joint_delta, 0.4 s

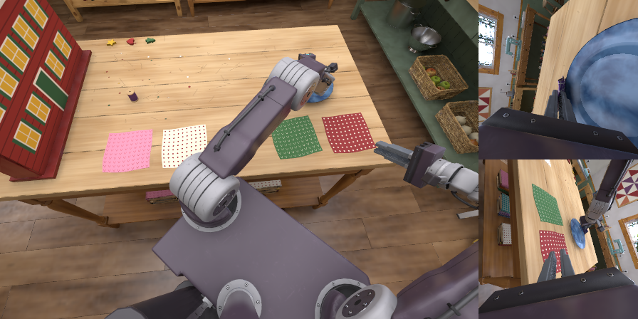R joints 15 54 93 74 64 -40, 530 -81 93, 26 83 -50, 35 40 84, 12. L joints -1 72 61 -95 39 -146, 711 340 56, 62 62 -49, -35 -35 -87, 6. Torso joints 607. Camera -9 40 698, 34 28 -90, 64 -77 0

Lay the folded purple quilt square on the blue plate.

L482497509531505487501
